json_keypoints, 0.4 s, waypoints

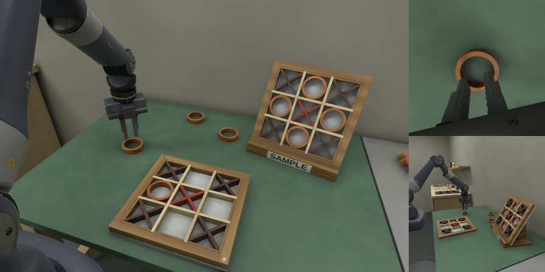R 552 107 57, -1 0 -100, 71 -70 0, 21. Base. Camera -3 -308 506, 78 25 -57, 32 -95 2
{"arm": {"points": [552.8, 107.2, 177.0, 537.2, 121.7, 57.1, 566.8, 92.6, 56.9]}, "base": [0.0, 0.0, 0.000]}

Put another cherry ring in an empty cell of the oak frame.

{"arm": {"points": [552.7, 106.9, 170.5, 537.1, 121.4, 50.6, 566.7, 92.4, 50.5]}, "base": [0.0, -0.1, 0.000]}
